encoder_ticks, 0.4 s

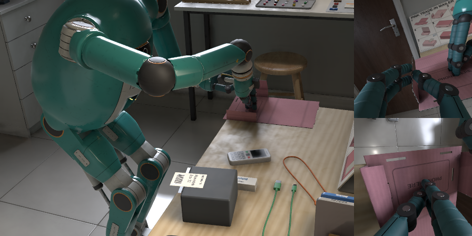R joints 106 50 -75 98 93 -65 -20, 513 3 17, 0 36 -93, 0 93 36, 0, tips 0 20 144, 12 23 158, -12 23 157. L joints 27 27 -48 133 114 69 -45, 458 115 53, 100 6 1, 5 -92 -38, 0, tips 0 6 145, 12 -9 147, -12 -8 146. Torso joints 350. Base. Camera 915 -1310 725, -39 79 -47, 91 41 -8
3255,2617,1193,3167,3101,1304,1822,0,0,20,144,12,23,158,-12,23,157,2359,2360,1507,3564,3340,2834,1533,0,0,6,145,12,-9,147,-12,-8,146,350,0,0,2048

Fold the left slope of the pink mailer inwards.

3256,2612,1188,3161,3097,1300,1825,0,0,35,134,12,14,156,-12,10,156,2394,2375,1474,3557,3347,2877,1350,0,0,-2,141,12,-1,144,-12,-2,144,349,0,0,2048
